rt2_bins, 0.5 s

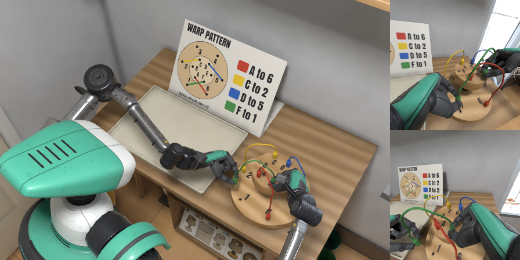R 545 -279 176, -11 67 -74, 99 14 -2, 1, tips 17 35 124, 16 58 125, 7 45 63, -10 43 56, -22 42 51. L 481 -171 141, 12 -67 -73, -98 -17 0, 2, tips 15 -35 124, 16 -59 125, 7 -45 62, -10 -43 56, -22 -42 51. Base. Camera -52 -639 1356, 38 45 -80, 72 -69 -5

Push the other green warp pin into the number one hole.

0 127 128 125 128 128 128 255 127 128 128 128 128 128 128 128 128 128 128 128 128 128 128 128 128 128 128 128 128 255 128 128 128 128 128 128 128 128 128 128 128 128 128 128 128 128 128 128
